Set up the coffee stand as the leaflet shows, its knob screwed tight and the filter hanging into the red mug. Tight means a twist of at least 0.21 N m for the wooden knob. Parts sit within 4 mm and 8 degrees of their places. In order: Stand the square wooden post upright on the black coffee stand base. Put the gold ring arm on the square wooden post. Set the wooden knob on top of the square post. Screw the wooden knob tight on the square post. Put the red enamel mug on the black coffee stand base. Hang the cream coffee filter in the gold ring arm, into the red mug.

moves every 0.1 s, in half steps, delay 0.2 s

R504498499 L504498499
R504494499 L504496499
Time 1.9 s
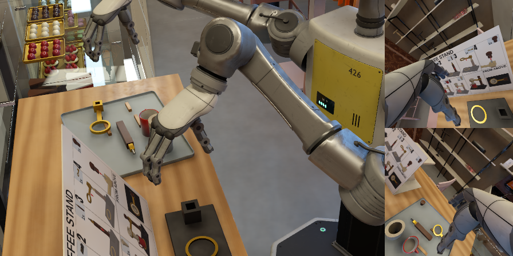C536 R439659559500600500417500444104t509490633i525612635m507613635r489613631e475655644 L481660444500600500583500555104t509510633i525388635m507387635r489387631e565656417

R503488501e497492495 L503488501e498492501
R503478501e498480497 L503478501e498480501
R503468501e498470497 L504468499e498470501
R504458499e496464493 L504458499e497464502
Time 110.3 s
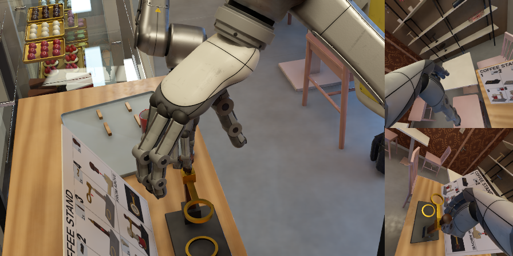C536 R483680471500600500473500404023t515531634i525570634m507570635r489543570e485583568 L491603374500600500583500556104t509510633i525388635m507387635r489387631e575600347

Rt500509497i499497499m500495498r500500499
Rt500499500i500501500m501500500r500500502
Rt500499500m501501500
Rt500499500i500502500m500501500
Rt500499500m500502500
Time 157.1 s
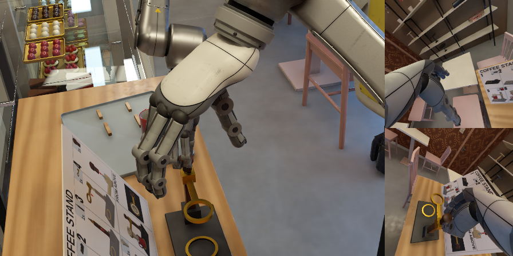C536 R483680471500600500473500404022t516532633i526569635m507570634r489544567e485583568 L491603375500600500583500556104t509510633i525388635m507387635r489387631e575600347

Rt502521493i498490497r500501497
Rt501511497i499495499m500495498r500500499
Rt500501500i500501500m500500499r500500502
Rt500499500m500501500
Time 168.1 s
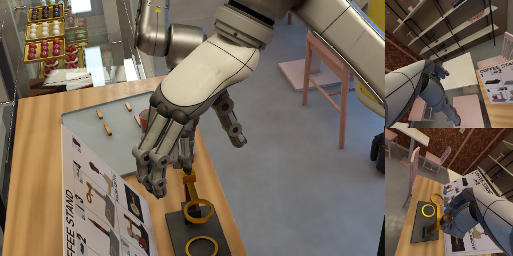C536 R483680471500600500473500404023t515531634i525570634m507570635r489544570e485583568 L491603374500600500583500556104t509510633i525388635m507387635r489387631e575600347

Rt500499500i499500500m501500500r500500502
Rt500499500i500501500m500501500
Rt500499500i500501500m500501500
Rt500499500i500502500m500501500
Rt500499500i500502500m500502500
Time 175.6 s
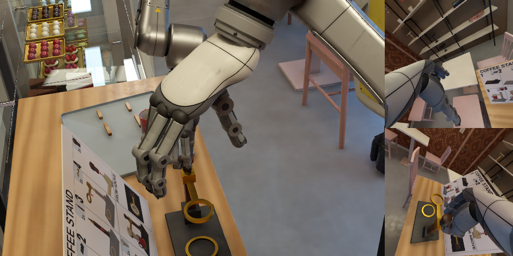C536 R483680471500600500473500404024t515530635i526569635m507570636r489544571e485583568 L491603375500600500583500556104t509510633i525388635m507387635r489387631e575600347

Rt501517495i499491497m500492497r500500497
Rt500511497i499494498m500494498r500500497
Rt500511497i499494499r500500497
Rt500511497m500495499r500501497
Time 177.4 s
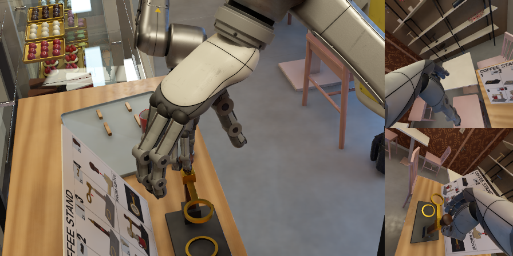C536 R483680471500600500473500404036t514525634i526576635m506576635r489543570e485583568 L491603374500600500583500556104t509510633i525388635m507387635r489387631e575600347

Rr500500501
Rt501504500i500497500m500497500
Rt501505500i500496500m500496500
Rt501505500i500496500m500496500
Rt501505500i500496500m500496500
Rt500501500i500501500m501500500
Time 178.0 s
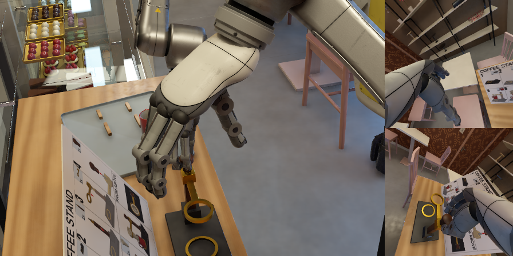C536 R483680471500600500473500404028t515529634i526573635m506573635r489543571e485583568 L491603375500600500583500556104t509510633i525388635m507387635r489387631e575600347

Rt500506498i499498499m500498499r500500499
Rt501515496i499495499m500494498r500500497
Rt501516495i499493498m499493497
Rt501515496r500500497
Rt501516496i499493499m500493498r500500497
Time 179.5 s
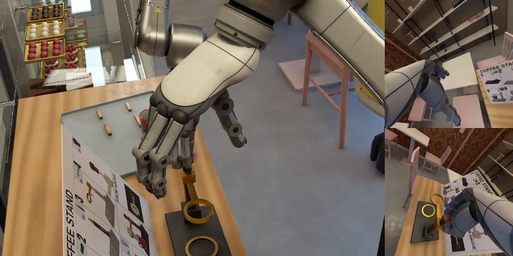C536 R483680471500600500473500404027t515529634i525572635m506572635r489544566e485583568 L491603374500600500583500556104t509510633i525388635m507387635r489387631e575600347

Rt499495500r500500502
Rr500500504
Rt500498500
Ri500501500r500500503
hold
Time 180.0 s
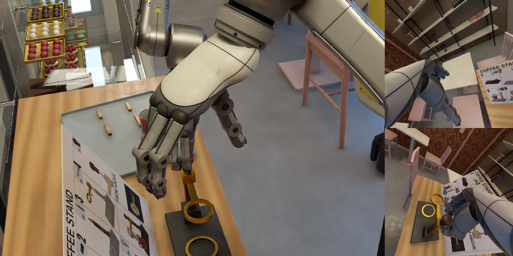C536 R483680471500600500473500404036t514525634i525576635m506576635r489544570e485583568 L491603374500600500583500556104t509510633i525388635m507387635r489387631e575600347

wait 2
Rt501503500i500497500m500497500
Rt501505500i500495500m500496500
Rm500496500
Rt501504500i500495500m500496500
Rt501503500i500496500m500496500
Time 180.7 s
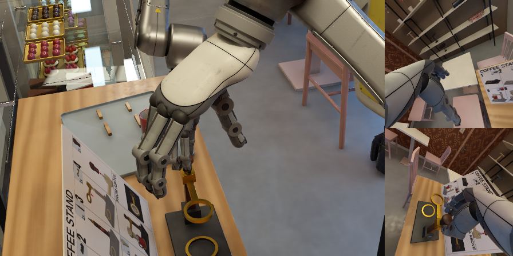C536 R483680471500600500473500404031t515527634i525574635m506574635r489544571e485583568 L491603374500600500583500556104t509510633i525388635m507387635r489387631e575600347

Rt500502500i500499500m501500500
Rt501510497i499496498m500497498r500500498
Rt502519494i499492497m500493496r500500497
Rt502522493i499490497m499490496r500500497
Rt502522493i499489497m500490496r500500497
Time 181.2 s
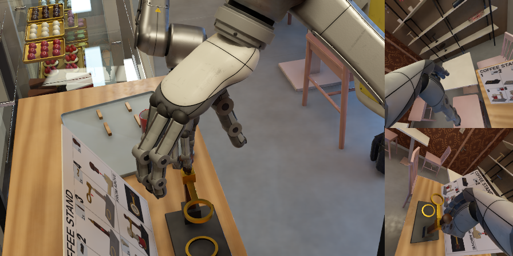C536 R483680471500600500473500404024t515531634i525570635m507571635r489544570e485583568 L491603375500600500583500556104t509510633i525388635m507387635r489387631e575600347

Rt502521493m500490497r500500497
Rt502522493r500500497
Rt502522493r500500497
Rt501511497i499495499m500495498r500500499
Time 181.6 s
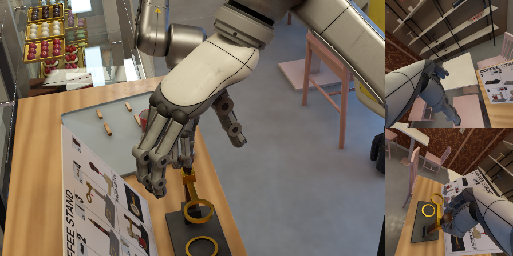C536 R483680471500600500473500404022t516532633i526569635m507570634r489544566e485583568 L491603375500600500583500556104t509510633i525388635m507387635r489387631e575600347

Rt500500499i500501500m500500499r500500502
Rt500499500m500501500
Ri500501500
Rt500501500i500501500m500501500
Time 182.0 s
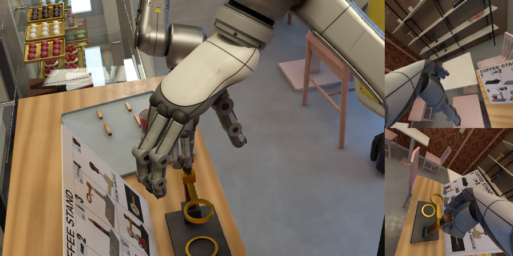C536 R483680471500600500473500404024t515530634i526570635m507570634r489544566e485583568 L491603375500600500583500556104t509510633i525388635m507387635r489387631e575600347

Rt500500499m500502500
Rt500497500i500504500m500504500
hold
Rm500502500
Ri500502500m500501500r500500502
Rt500499500i500502500m500501500r500500503
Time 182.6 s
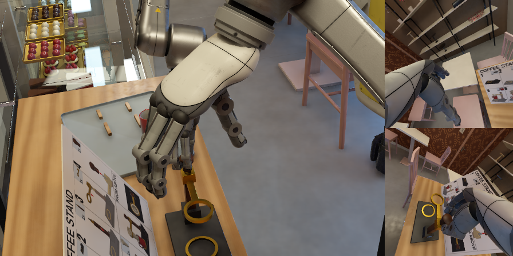C536 R483680471500600500473500404032t515527634i526574635m507575635r489544567e485583568 L491603374500600500583500556104t509510633i525388635m507387635r489387631e575600347

Rt500499500r500500503
Rr500500503
hold
Rt500502501i500497501m500498501
Rt501504501i500496501m500496501
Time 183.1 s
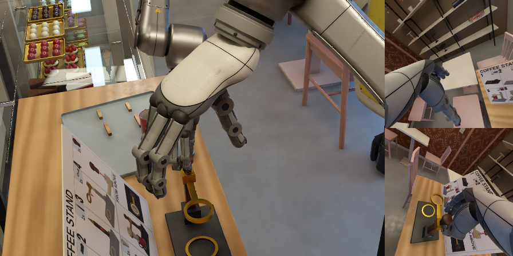C536 R483680471500600500473500404034t515526634i526576635m507576635r489544571e485583568 L491603375500600500583500556104t509510633i525388635m507387635r489387631e575600347

Ri500495500
Rt501505500i500495500m500495500
Rt501506499i499495499m500497499r500500499
Rt501514496i499493498m500494497r500500497
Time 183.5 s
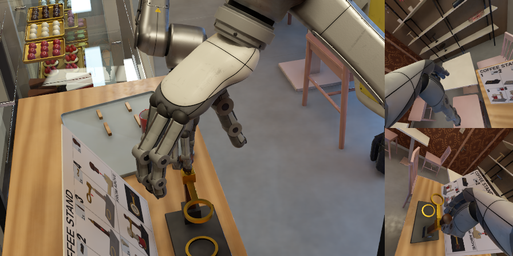C536 R483680471500600500473500404026t515529635i526571636m507572636r489544571e485583568 L491603375500600500583500556104t509510633i525388635m507387635r489387631e575600347

Rt502520493i498491497m499492496
Rt501517495i499493498m499493497r500500497
Rt501517496i499492498m500492498r500500497
Rt501515496m500493498r500500497
Rt500512497i499494499m500495499r500500497
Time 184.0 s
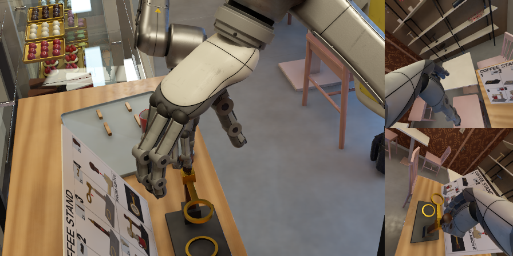C536 R483680471500600500473500404022t515532634i526569635m506570635r489544568e485583568 L491603375500600500583500556104t509510633i525388635m507387635r489387631e575600347

Rt500511497m500496498r500501497
Rt500509498i499495499m500497499r500501497
Rt500505499i500498499m500498499r500500499
Rt500501500i500500499m500499500r500499502
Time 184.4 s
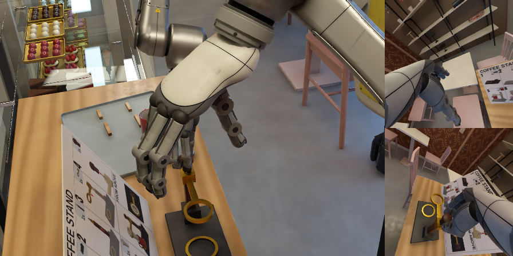C536 R483680471500600500473500404022t515531634i526569636m507570635r489544564e485583568 L491603375500600500583500556104t509510633i525388635m507387635r489387631e575600347

Rt500500499i500501500m500501500
Rt500500499
Rt500499500i500501500m500501500
Ri500501500m500501500
Rt499496500i500505500m500505500
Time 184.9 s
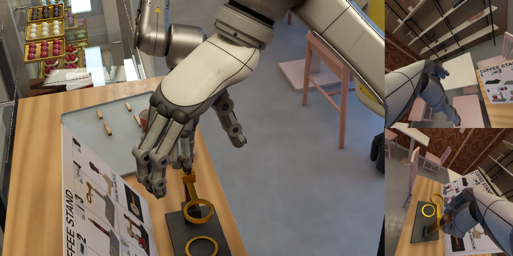C536 R483680471500600500473500404026t515529634i526570635m507571635r489544565e485583568 L491603374500600500583500556104t509510633i525388635m507387635r489387631e575600347

Rt499496500i500506500m500506500r500500503
Rm500504500r500500504
Rr500500505
hold
hold
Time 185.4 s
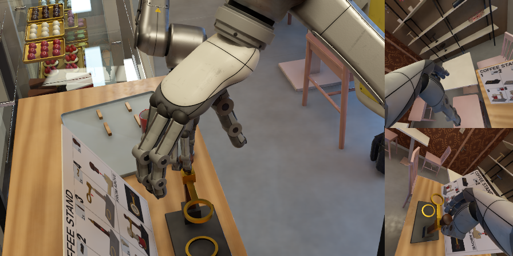C536 R483680471500600500473500404036t514525634i526576635m507577635r489544568e485583568 L491603374500600500583500556104t509510633i525388635m507387635r489387631e575600347

Rr500500501
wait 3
Rt501504500i500496500m500497500
Rt501506500i500495500m500495500
Ri500495500
Rt501505500i500495500m500495500
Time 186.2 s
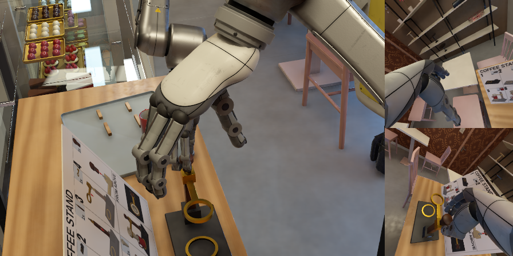C536 R483680471500600500473500404033t515526634i526575635m507575635r489544571e485583568 L491603374500600500583500556104t509510633i525388635m507387635r489387631e575600347

Rt500502500i499499500m500499500
Rt501510497i499496498m500497498r500500498
Rt502518494i499493497m500493496r500500497
Rt502521493i499491497m500492496r500500497
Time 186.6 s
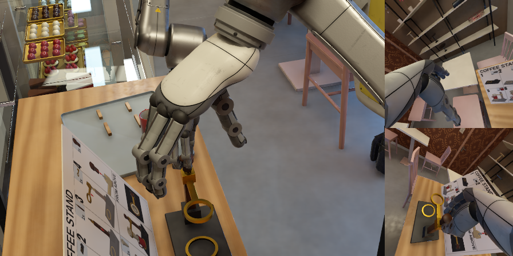C536 R483680471500600500473500404025t515530634i525570635m507571635r489544571e485583568 L491603375500600500583500556104t509510633i525388635m507387635r489387631e575600347

Rt501521493i499491497m500491497r500500497
Rt501520493r500500497
Rt501521493i498489497m499490497r500500497
Rt501521493r500500497
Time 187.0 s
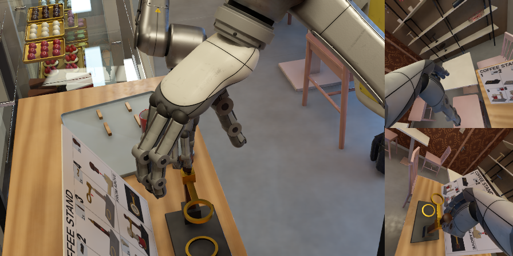C536 R483680471500600500473500404022t516532634i526569634m507570634r489544567e485583568 L491603375500600500583500556104t509510633i525388635m507387635r489387631e575600347

Rt501521493r500501497
Rt501511497i499495499m500495498r500500499
Rt500501500i501500500m501500500r500500502
Rt500499500i500501500m501501500
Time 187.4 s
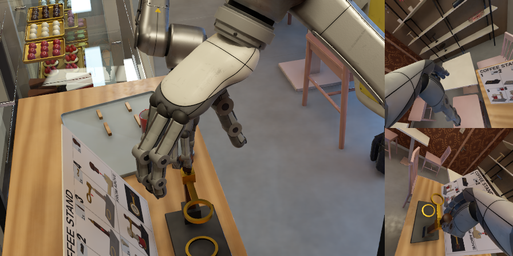C536 R483680471500600500473500404023t515531634i526569635m506570635r489544564e485583568 L491603375500600500583500556104t509510633i525388635m507387635r489387631e576600347

Rm500501500
Ri500501500m500501500
Rt500500499i500502500m500502500
Rt500498500i500504500m500504500
Rt500497500i500503500
Ri500501500m500502500
Rt500498500i500501500r500500502
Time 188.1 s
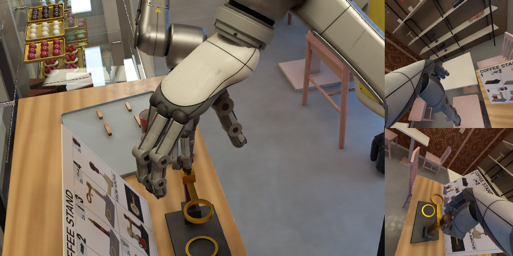C536 R483680471500600500473500404030t515528634i526574635m507575635r489544566e485583568 L491603374500600500583500556104t509510633i525388635m507387635r489387631e575600347

Rt500498500i500502500m500501500r500500503
Rr500500504
hold
Ri500501500r500500502
Rt500503501i500498501m500497501r500500502
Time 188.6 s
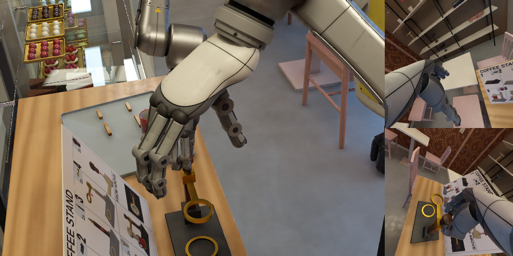C536 R483680471500600500473500404034t514526634i526575635m507576635r489544569e485583568 L491603374500600500583500556104t509510633i525388635m507387635r489387631e575600347

Rt501504501i500497501m500496501
Rt501504500i500496500m500496500
Ri500497500
Rt501507498i499496499m500496499r500500499
Rt501515496i499493498m500493498r500500497
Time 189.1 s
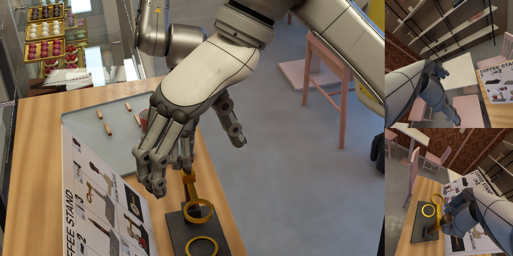C536 R483680471500600500473500404028t515529634i526572636m507572635r489544572e485583568 L491603375500600500583500556104t509510633i525388635m507387635r489387631e575600347

Rt502523493i498489497m500490496
Rt502523493i499490497m500490496r500500497
Rt502523493i499490497m499489496r500500497
Rt501515495i499494498m500493497r500500497
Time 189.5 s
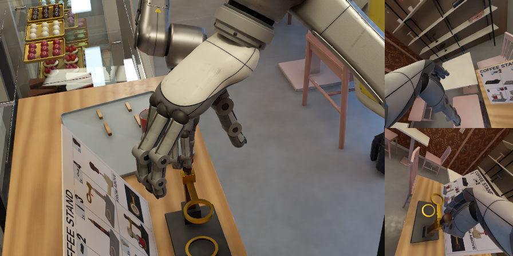C536 R483680471500600500473500404022t516532634i525569635m507570635r489544569e485583568 L491603375500600500583500556104t509510633i525388635m507387635r489387631e575600347

Rt501514496r500500497
Rt501514496r500501497
Rt501514497m500494498r500501497
Rt500507498i500497499m500497499r500500499
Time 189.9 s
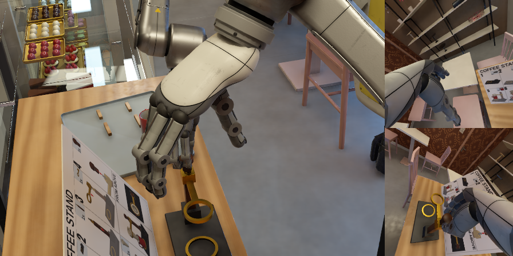C536 R483680471500600500473500404022t515532634i525569635m507570635r489544565e485583568 L491603375500600500583500556104t509510633i525388635m507387635r489387631e575600347

Rt500501500i501500500m499500500r500499502
Rt500499500i500501500m500501500
hold
Ri499501500m500501500
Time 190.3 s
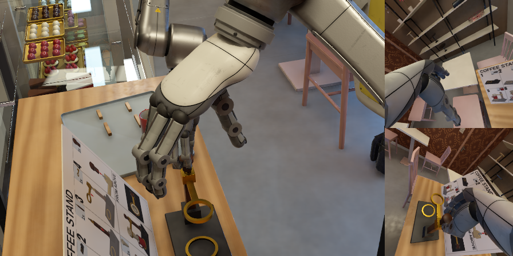C536 R483680471500600500473500404025t515530634i526570635m507571635r489544565e485583568 L491603374500600500583500556104t509510633i525388635m507387635r489387631e575600347

Rt500500499i500502500m500501500
Rt500497499i500504500m500504500
Rt499496499
hold
Rt500498500i500501500r500500502
Rt500499501i500501500m500501500r500500504
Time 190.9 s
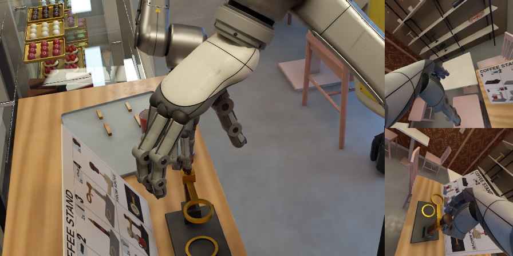C536 R483680471500600500473500404031t515527633i525574635m507575635r489544566e485583568 L491603374500600500583500556104t509510633i525388635m507387635r489387631e575600347

Ri500502500r500500504
Rr500500503
Rr500500502
Rt500503500i500498500m500497500
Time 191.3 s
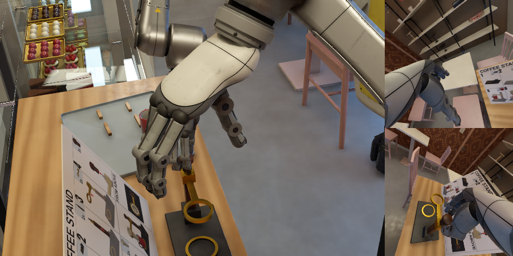C536 R483680471500600500473500404036t514525634i525576635m507576635r489544570e485583568 L491603374500600500583500556104t509510633i525388635m507387635r489387631e575600347

Rt501505500i500497500m500495500r500500501
hold
Rt501504500i500497500m500495500
Rt501504500i500497500
Rt500499500m500500501
